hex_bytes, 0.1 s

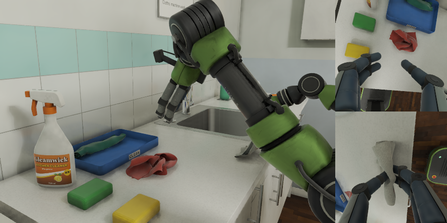R 330 305 891, -28 95 16, 82 33 -47, 0, tips 0 -9 146, 12 5 148, -12 5 148. L 9 149 626, -32 88 35, 42 -20 88, 40, tips 0 29 146, 12 -28 146, -12 -28 147. Base. Camera 381, 0 24 97, 100 -1 0

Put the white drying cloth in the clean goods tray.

80379D7CA7E27F37DDFFF800800800800800800800800800800800800800800800AEC800800800800800800800800800800800800
